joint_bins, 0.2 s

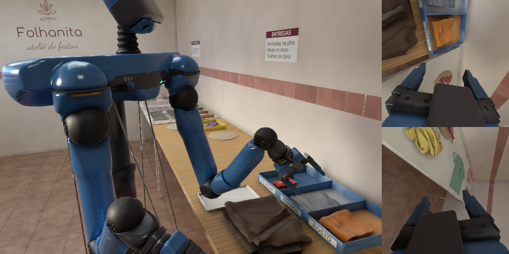R joints 22 -4 145 25 -87 -109, 491 -280 277, 84 12 -53, 53 8 85, 83. L joints -4 15 130 -29 -107 109, 543 285 273, 55 42 -72, 62 38 69, 94. Torso joints 675. Base. Camera 702 -623 720, -55 79 -28, 82 57 -4

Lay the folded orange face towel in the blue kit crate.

128 128 127 128 128 128 239 121 115 154 122 122 121 254 128 128 128 128
